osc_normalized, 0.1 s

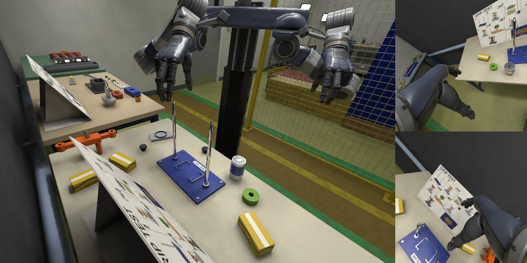R 586 -26 355, 6 9 -99, 100 -8 5, 96, tips 15 -12 123, 23 106 124, 6 106 125, -10 40 66, -22 39 60. L 324 345 334, 4 -3 -100, -99 -16 -3, 96, tips 15 12 123, 23 -106 124, 6 -106 125, -10 -40 66, -21 -39 60. Base. Camera 1007 198 517, -80 -31 -51, -39 92 5

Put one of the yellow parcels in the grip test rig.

[0.000, 0.005, -0.026, 0.000, 0.000, 0.000, -1.00, 0.000, 0.000, 0.000, 0.000, 0.000, 0.000, 0.000, 0.000, 0.000, 0.000, 0.000, 0.000, 0.000, 0.000, 0.000, 0.001, -0.004, -0.029, 0.000, 0.000, 0.000, -1.00, 0.000, 0.000, 0.000, 0.000, 0.000, 0.000, 0.000, 0.000, 0.000, 0.000, 0.000, 0.000, 0.000, 0.000, 0.000, 0.000, 0.000, 0.000]
